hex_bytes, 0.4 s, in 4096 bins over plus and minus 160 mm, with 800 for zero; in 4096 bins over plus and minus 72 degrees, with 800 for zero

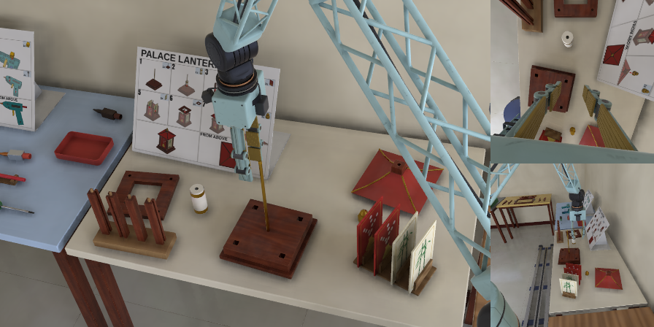R -103 1144 1179, 2 100 -1, 34 0 94, 60. Base. Camera 1318, -7 70 72, 99 10 0

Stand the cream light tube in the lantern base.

C5E6F4911800800800A90800800800
